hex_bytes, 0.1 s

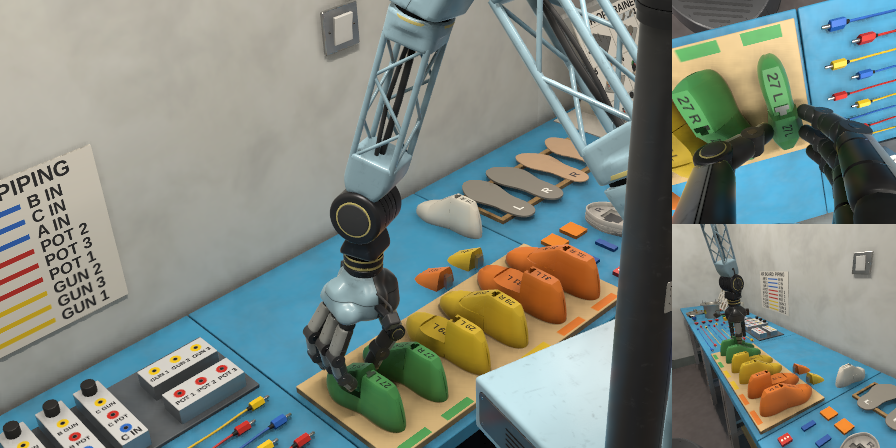R -53 977 1158, -12 99 -3, -91 -12 -40, 33, tips 0 -26 175, 30 25 181, 0 31 181, -30 44 178. Camera 1067, -5 53 85, 100 9 0

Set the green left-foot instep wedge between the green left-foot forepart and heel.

8057F9821800800800E0F800800800800800800800800800800800800
